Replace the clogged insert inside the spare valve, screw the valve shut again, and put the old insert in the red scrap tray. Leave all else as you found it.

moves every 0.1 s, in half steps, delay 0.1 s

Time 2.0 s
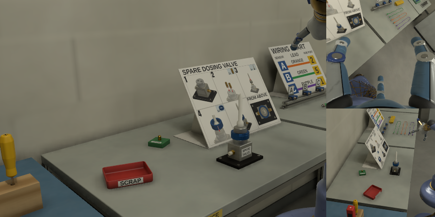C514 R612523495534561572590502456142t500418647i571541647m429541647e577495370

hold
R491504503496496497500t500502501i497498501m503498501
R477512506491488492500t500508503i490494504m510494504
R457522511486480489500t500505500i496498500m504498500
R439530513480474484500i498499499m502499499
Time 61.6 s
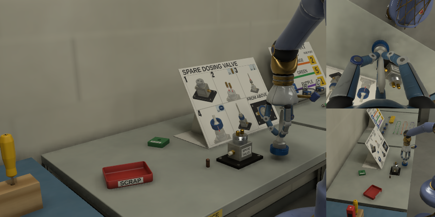C514 R587586506500600500419500442006t500489647i509506647m489506646e591488432

R469416501i478486484m521488486
R451428501
R433456500
R419484500
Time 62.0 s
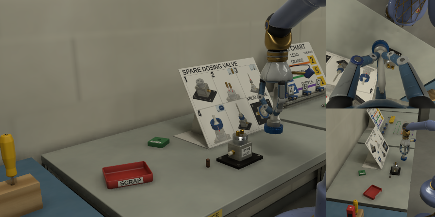C514 R580568506500600501418500442006t500490646i509506647m490506646e590486427

R413500499498500500500
R415502499
R433502500
R451502499
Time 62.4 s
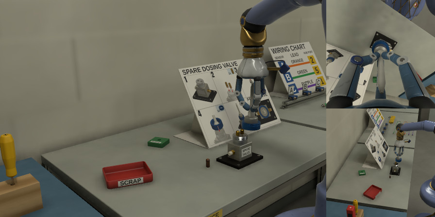C514 R562567506500600500418500442006t500490647i509505647m490506646e586487430

R474500499
hold
hold
R500500500
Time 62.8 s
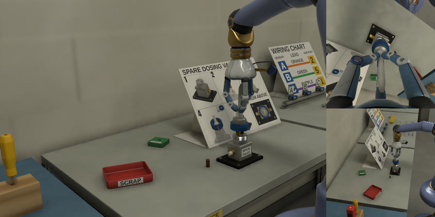C514 R555567506500600500418500442006t500490647i509505647m490506646e585488432

R500502500
R502504500
R502506500
R502508500
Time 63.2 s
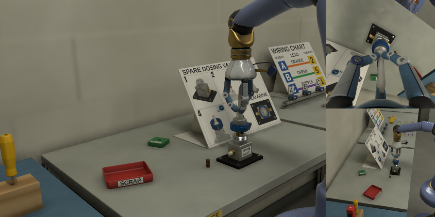C514 R555568506500600500418500442006t500490647i509505647m490506646e585488432

R500508498
R500510498
R500510500
R500510500
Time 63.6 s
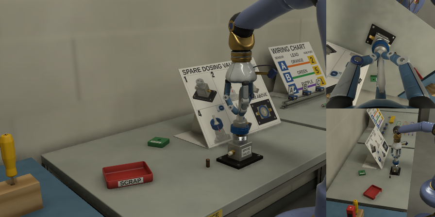C514 R555570506500600500418500442006t500490647i509505647m490506646e585488432

R500508500
R500498500
hold
hold
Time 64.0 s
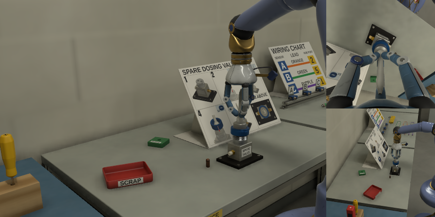C514 R555571506500600500418500442006t500490647i509505647m490506646e584488433

hold
hold
hold
R500500500500498500500
R500500500500490500500
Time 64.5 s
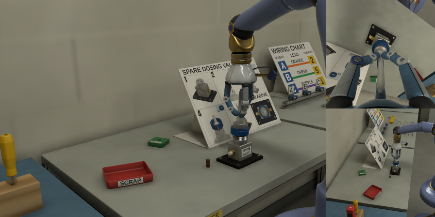C514 R555571506500600500418500442006t500490647i509505647m490506646e584488432

R500500500500482500500
R500500500500478500500
R500500500500478500500
R500500500502478500500
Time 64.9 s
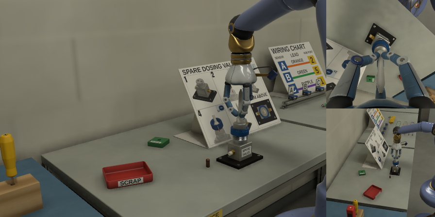C514 R555571506500600500426500433006t500490647i509505647m490506646e585488433

R500502500502476500500
R500502500500476500500
R500502500500478500500
R500502500500478500500
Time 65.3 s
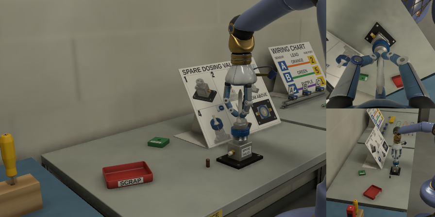C514 R555571506500600500438500421006t500490647i509506647m489505646e585488433

R500502500500476500500
R500502500500476500500
R500502500500478500500i481484485m522490485
R500502500500476500500
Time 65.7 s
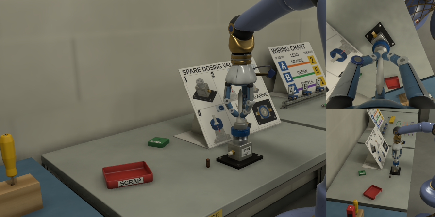C514 R556571506500600500453500412006t500490647i508507647m488504646e585488433

R500502500500478502500m523492485
R500502500500486502500
hold
Ri483483486m524493485
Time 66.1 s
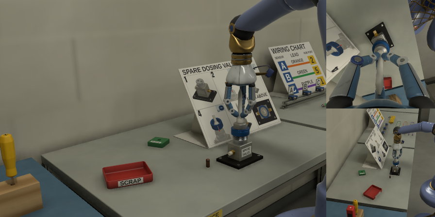C514 R556571506500600500466500406006t500490647i507506646m488504646e585488433

hold
hold
R500502500500508500500
R500502500500518500500
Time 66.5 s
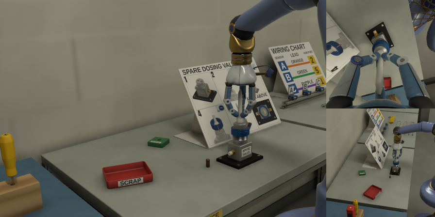C514 R556571506500600500467500406006t500490647i508506646m488504646e585488432

R498500500500524500500i483482486m525493485
R498500500500524500500
R500502500500524500500
R500502500500524500500
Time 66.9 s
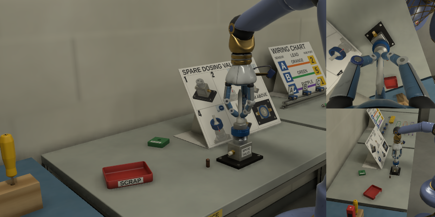C514 R555571506500600500453500412006t500490647i509505647m489505646e585488432

R500500500500522500500
R500500500500522500500
R500500500500524500500
R500500500500522500500
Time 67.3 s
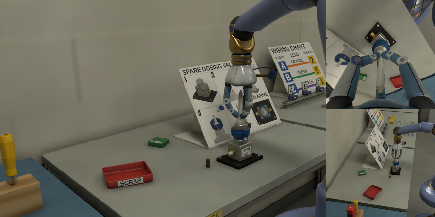C514 R555572506500600500438500422006t500490647i510505647m490506646e585488432

R500502500500522500500i480484484m522491485
R500502500500522500500
R500500500500522500500
R500500500500522500500t500517490i478486484m520489485
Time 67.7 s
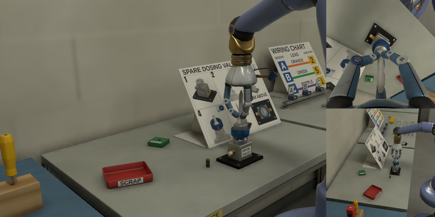C514 R555572506500600500425500433006t500490647i511503647m491507646e585488432

R500500500500514500500
Ri477488484m519488486
hold
R500500500500500500500
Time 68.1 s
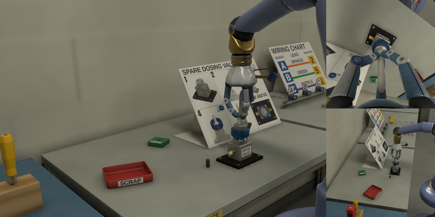C514 R556572506500600500419500442006t500490647i511503647m492507645e584488432

R500500500500502500500i477488484m518487486
R500500500500510500500
R500500502500518500500
R500502502500522500500
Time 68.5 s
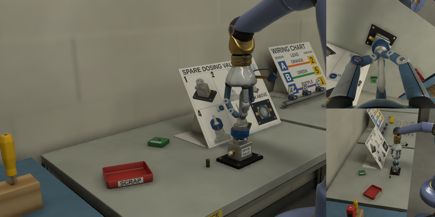C514 R556572506500600500417500444006t500490646i511503647m492507645e584488432

R500502500500522500500i476489484m518486487
R500502500500522500500
R500500500500524500500
R500502500500524500500
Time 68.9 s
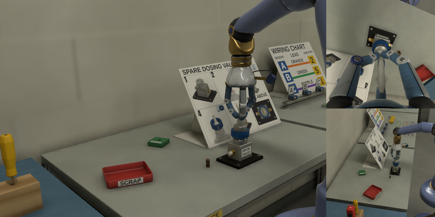C514 R556573506500600500409500459006t500490646i511504647m491507646e584488433

R500502500500522500500
R500502500500522500500i476490484m518485486
R500502500500524500500
R500502500500524500500
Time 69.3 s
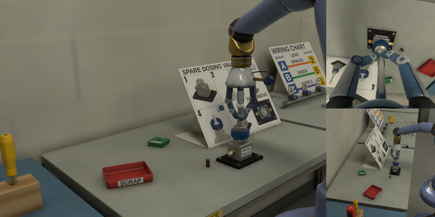C514 R556573506500600500403500475006t500490646i511503647m491507646e584488433

R500500500500524500500
R500500500500522500500t501516491i474492484m517484486
R500502500500522500500
R500502500500514500500t501516491i474493484m516482486
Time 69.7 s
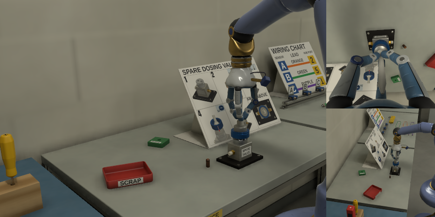C514 R556573506500600500400500491006t500490646i511503647m492508646e583488433

hold
hold
Rt501516491i473494484m515481486
R498502502
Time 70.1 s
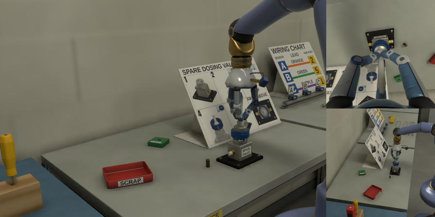C514 R556573506500600500400500499006t500490646i511503647m492508646e583488433

R498504502
R500504500t501516491i472495483m514480486
R500504500502502500500t501516491
R500504500t501516491i472496483
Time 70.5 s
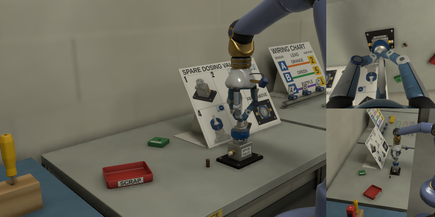C514 R556574506500600500400500498006t500490646i511503647m492508646e583488433

R500504500t501516491m514479486
Rt502516491
Rt502516491
Rt502516491i472497484
Rt502516491m514478486
R500500500t502516491
Rt502516490i471498483m513478485
Rt502517491
Rt502517491m513477485
R500498500500500500500t502516491
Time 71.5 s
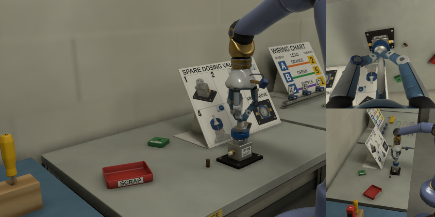C514 R556574506500600501400500499006t500490646i510503647m491507646e583488433

Rt502517491i472499484
Rt502517490
Rt502517490i475499485
R500502502t502514493i480497489m515482488
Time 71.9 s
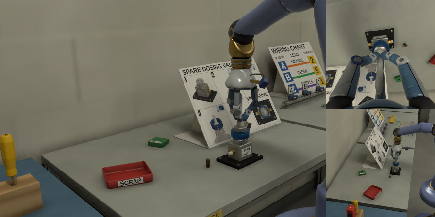C514 R555574506500600500400500498005t500490646i508503646m488507646e583488432

Rt501505498i492499497m506493497
R500504502t500499500i500501500m499500500
Rt500499500i501501500m499500500
Rt500498500m498500500
Rt500498499i501502499m498500499
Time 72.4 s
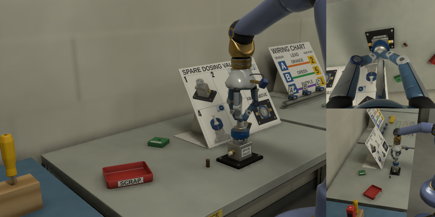C514 R555574506500600501400500499009t500488647i510503647m488508647e583488433

Rt500495499i504504499m495502499
Rt500489500i511508500m491505500
Rt500486500i516512499m488507500
Ri511508500m491505500
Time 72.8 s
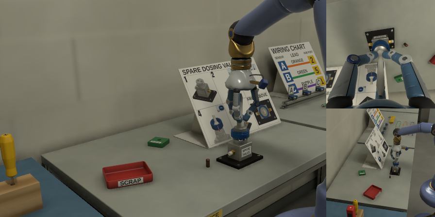C514 R555575506500600501400500499019t500483646i514507646m484510646e583488433

Ri506504500m496502500
Rt500498500i501500501
Rt500497501i502501501m498501501
R502500502497488504500t500498500
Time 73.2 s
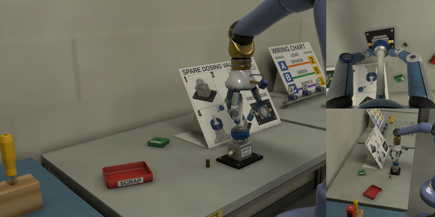C514 R555575506500600501400500499041t500472646i525514646m476514646e583488433

R502500502493474507500t500497500i502501500
R501498504490458512500t500495500i504502500m496502500
R503498507487446518500t500498500i501501500m498501500
R503496507486438520500t500494500i506503500m494504500
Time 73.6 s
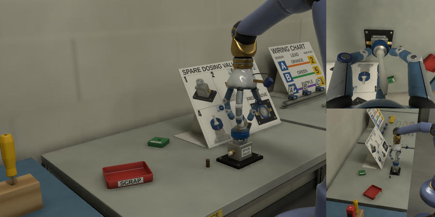C514 R555575506494600494403493476048t500468647i528516647m473516647e584489435

R503498507484434520500t500499500i502501500m498501500
R503498507484432522500t500493500i506504500m494504500
R503498509484432522500t500498500i501501500m499501500
R501498508486432522500t500493500i506503500m494503500
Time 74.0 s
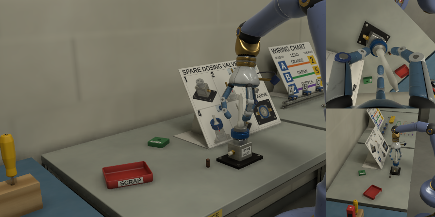C514 R556574507487597480424477439055t500465647i531518647m469518647e585492444

R499500506486432522500t500499500i502501500m498501500
R499514506487434516500t500494500i506503500m494503500
R497530506490438510500t500491500i508505500m491505500
R495544503493444505500i508505500
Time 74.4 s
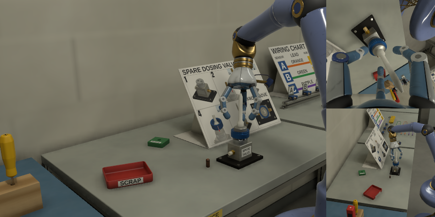C514 R556576508490592461472460413067t500458647i536521647m464521647e585498455

R496550501498450502500t500504500i497498500m504498500
R494546499500460500500t500512500i490494500m511494500
R494536499502470500500m511494500
R498520500502482500500t500512500i489494500m511494500
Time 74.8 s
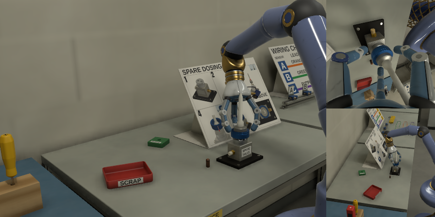C514 R555586508502591458504458410063t500461647i535520647m466520647e583504462

R500506500t500513500i499499500m505497500
R500502500500500500500t500510500i498499499m502499499
Rt500501499i493496498m508496498
Rt500503497i485491495m515492495
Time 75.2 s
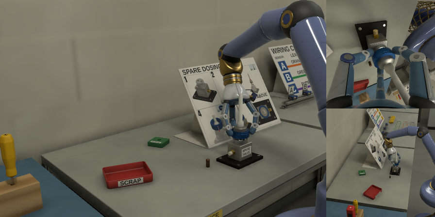C514 R555587508504591458509458410052t500473647i533519647m468518647e582505463

Rt500509494i477487492m523488491
R502502502500504500500t500511495i477487491m523488490
R504502503500520500500m523489491
R506500503502540500500
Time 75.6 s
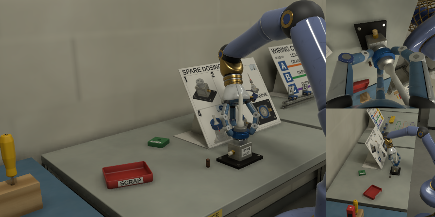C514 R555588508503590458506457410049t500474645i532517646m469516646e582505463

R510500502502570500500
R514500499500598500500
R515500495500610500500i477490492
R516500493500612498500
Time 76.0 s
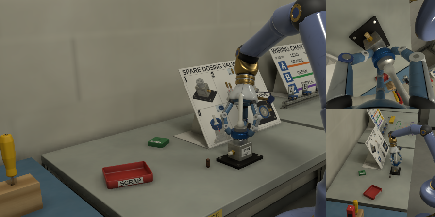C514 R556588508480591463457458420049t500474645i532517646m469516646e587501459

R512500490500612498500
R511500486500614500500
R507502485500612500500
R505502483500612498500
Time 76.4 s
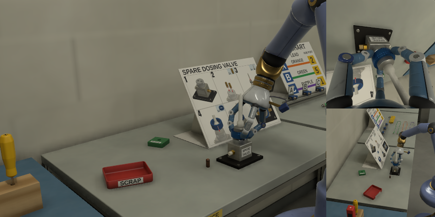C514 R558588507459591490412458478049t500474645i532517646m469515646e590492444

R501502482498612498500
R499502482498610500500
R497502483500600500500t500508497m524491491
R494502487500588500500i477489491
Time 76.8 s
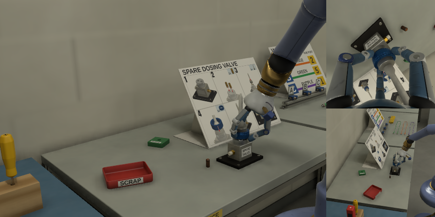C514 R558588505462591520419458541048t500475644i532518646m469515646e590486425

R494502487498580500500
R494502489498574500500
R492502490498572498500t500506497
R491502492498570500500t500506498i476489492
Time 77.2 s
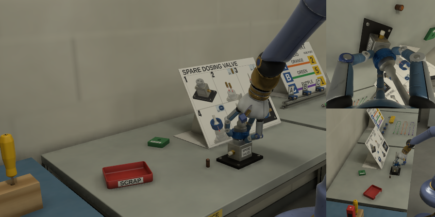C514 R557588504480590538457457580048t500476644i532518646m470517646e590484416

R491502494500574500500m523490491
R489500496500578500500
R488500498500582498500
R487500502500594498500i475489491m524490491
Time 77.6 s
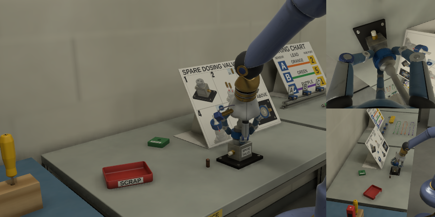C514 R555588503505591542512458590048t500475644i532518646m470517646e587485418

R487500504500606500500
R486500508502612500500m523491491e457526580
R488500510502612498500i475491491
R490500512500612500500i474491490m523492491
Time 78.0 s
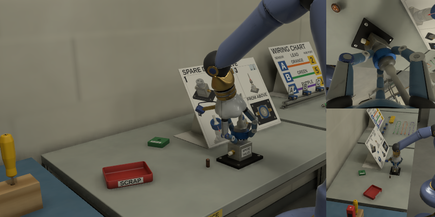C514 R554588504530591529565458563048t500475645i533517646m470516646e579488432

R493500515500612500500i474491491
R495500515500610500500
R499498516500612498500i474492491
R503498515500612500500i475492491m524493491e489538559
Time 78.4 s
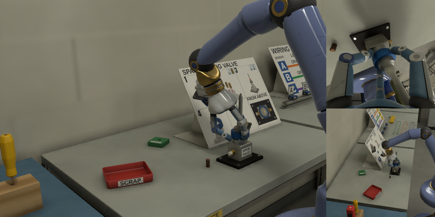C514 R553588506542591497590458495048t500475645i532517646m470515646e570497448

R505498515502604500500i474492491e503532549
R506498511502586500500i475492491e508522536
R504498509500562500500i474492491
R503498505500532500500i475492491
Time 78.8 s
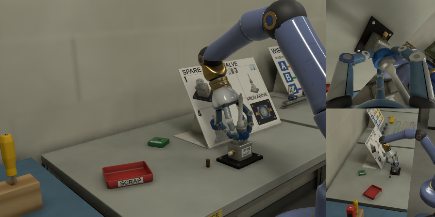C514 R553588507528591468559458431048t500475645i532517646m470516646e570504458

Rt500506497
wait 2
Rt500504499i482493495m517494495
R500496502500496500500t500501500i495498499m505499499
R498496502500484500500t500499500i501500500m499500500
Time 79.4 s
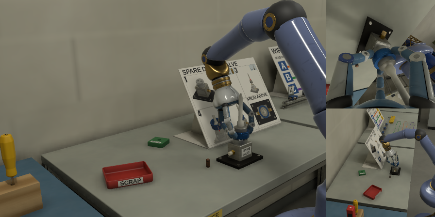C514 R554588508525591466553458426048t500474644i532517646m470516646e570504459

R496498499502464500500t500499500i501501500m499501500
R493498493502432500500t500498500i501501500m499501500
R492498488500404500500t500497500i502501500m500502500
R495498485500390500500t500491501i505503500m497505500
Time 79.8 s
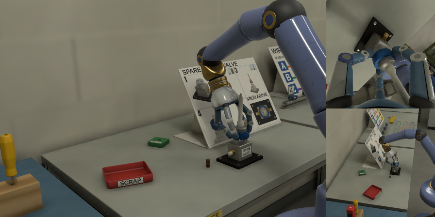C514 R553588507533591474571458444053t500473645i534519647m466516647e569503456

R497498483500388500500t500484501i510506500m491508500e520460443
R501498484500390500500t500482501i511507500m489508500
R503500484500390500500t500486501i507505500m493505500
R505500485500390500500i502502500
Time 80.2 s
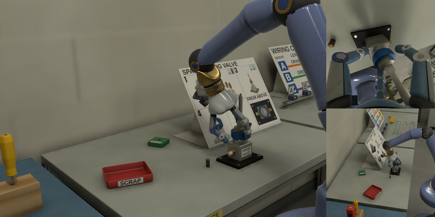C514 R553588505542591507589458514075t500458646i542523647m460522647e572495444

R508498487500390500500i499500500
R512498490500390502500i498499500
R514500490500392502500
R514500492500402502500
